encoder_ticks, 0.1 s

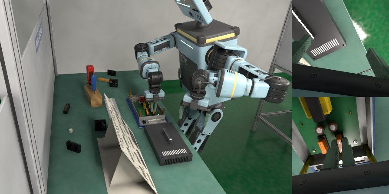R joints 89 -6 -99 86 78 -82 5, 342 117 54, 0 0 -100, -100 0 0, 8. L joints 109 102 -96 133 89 -91 79, 262 451 184, 1 1 -100, -74 68 0, 110. Torso joints 500. Base. Camera 789 1318 806, -28 -84 -46, -96 29 6
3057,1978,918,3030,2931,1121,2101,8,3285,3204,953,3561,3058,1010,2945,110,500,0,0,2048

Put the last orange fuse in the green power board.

3051,1975,914,3023,2925,1126,2099,0,3285,3203,953,3560,3058,1010,2944,110,500,0,0,2048
